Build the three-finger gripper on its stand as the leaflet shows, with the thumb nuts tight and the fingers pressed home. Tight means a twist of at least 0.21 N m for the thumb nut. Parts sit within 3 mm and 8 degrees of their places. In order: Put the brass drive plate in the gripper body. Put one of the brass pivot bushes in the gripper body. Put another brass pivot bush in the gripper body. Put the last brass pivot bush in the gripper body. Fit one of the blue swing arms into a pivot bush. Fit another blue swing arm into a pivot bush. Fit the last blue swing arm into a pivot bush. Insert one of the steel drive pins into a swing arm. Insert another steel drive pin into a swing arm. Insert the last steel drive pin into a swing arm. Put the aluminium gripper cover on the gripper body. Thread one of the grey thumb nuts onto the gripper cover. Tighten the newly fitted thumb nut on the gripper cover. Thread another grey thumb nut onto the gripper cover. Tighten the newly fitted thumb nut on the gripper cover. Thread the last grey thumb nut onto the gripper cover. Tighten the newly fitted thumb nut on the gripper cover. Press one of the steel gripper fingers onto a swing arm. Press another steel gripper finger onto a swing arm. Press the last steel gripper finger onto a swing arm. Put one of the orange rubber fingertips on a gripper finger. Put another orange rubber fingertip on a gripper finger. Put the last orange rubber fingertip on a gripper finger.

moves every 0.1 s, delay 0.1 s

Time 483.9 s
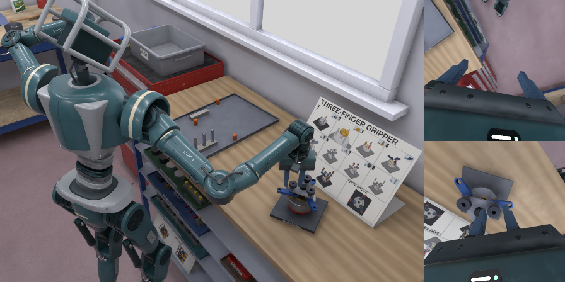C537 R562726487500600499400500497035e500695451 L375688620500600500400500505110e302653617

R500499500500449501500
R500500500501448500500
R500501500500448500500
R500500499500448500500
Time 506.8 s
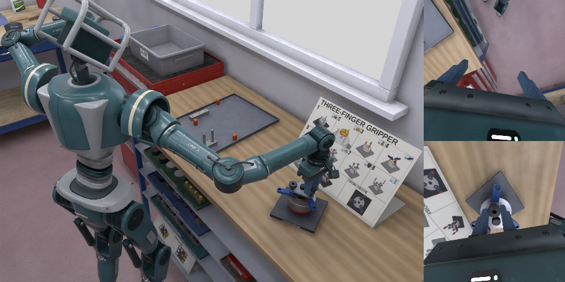C537 R576727479500600499416500445027e506686454 L375688620500600500400500505110e302653617

hold
hold
R500500499500501500515
R500500499500501500511
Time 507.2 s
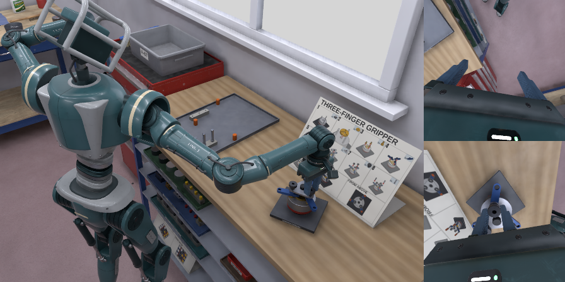C537 R576727479500600499415500447027e506687454 L375688620500600500400500505110e302653617

hold
hold
hold
hold
R500497500
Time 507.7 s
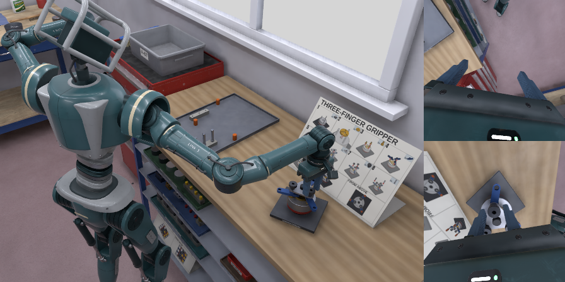C537 R576727478500600499415500448038e506687454 L375688620500600500400500505110e302653617

R501493500
R501487500
R499482502499499500500
R496479508499494500500
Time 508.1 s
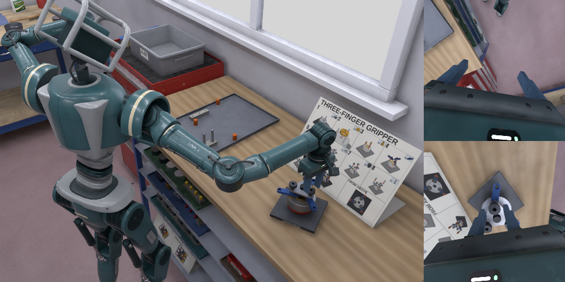C537 R576722478501600499415500448038e507686455 L375688620500600500400500505110e302653617

R492478515500489500492
R486485523500487501500
R481494530500485501500
R480498534500484500500
